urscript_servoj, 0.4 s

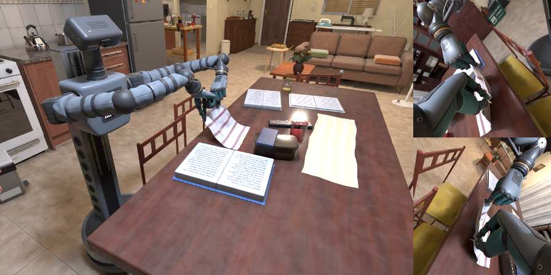R joints 102 -13 -85 62 99 -57 -15, 419 249 118, 18 2 -98, 3 100 2, 0, tips 15 31 124, 19 45 124, 6 45 62, -10 43 56, -22 42 51. L joints 99 78 -80 73 124 -95 -85, 411 388 119, 20 0 -98, -11 99 -2, 0, tips 15 -38 124, 23 -49 125, 6 -45 63, -10 -43 56, -22 -42 51. Torso joints 558. Camera 906 -600 568, -42 75 -50, 87 50 1
servoj([1.7889, -0.2306, -1.4902, 1.0800, 1.7256, -1.0014, -0.2612]) # right
rq_move(255) # right
set_thumb([0.015, 0.031, 0.124]) # right
set_index([0.019, 0.045, 0.124]) # right
set_middle([0.006, 0.045, 0.062]) # right
set_ring([-0.010, 0.043, 0.056]) # right
set_little([-0.022, 0.042, 0.051]) # right
servoj([1.7269, 1.3640, -1.3917, 1.2690, 2.1661, -1.6630, -1.4895]) # left
rq_move(255) # left
set_thumb([0.015, -0.038, 0.124]) # left
set_index([0.023, -0.049, 0.125]) # left
set_middle([0.006, -0.045, 0.063]) # left
set_ring([-0.010, -0.043, 0.056]) # left
set_little([-0.022, -0.042, 0.051]) # left
set_torso([0.558])

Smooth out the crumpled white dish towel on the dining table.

servoj([2.0206, -0.1857, -1.4894, 1.1284, 1.7613, -1.0249, -0.2508]) # right
set_thumb([0.016, 0.044, 0.120]) # right
set_index([0.020, 0.033, 0.118]) # right
set_middle([0.006, 0.045, 0.063]) # right
set_ring([-0.011, 0.044, 0.055]) # right
servoj([1.8793, 1.3482, -1.2790, 1.3095, 2.1254, -1.7036, -1.4068]) # left
set_thumb([0.017, -0.052, 0.119]) # left
set_index([0.019, -0.037, 0.119]) # left
set_ring([-0.010, -0.043, 0.055]) # left
